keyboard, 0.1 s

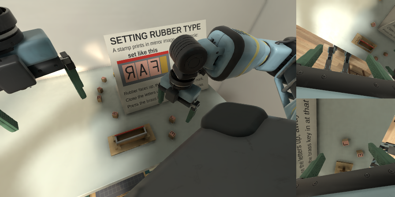R 92 370 287, 0 100 0, 72 0 -70, 110. L -186 195 156, 0 100 0, 78 0 63, 110. Base. Head -39 48. Camera 1253, 0 74 67, 100 0 0

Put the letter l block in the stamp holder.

R> f8 s1 x40
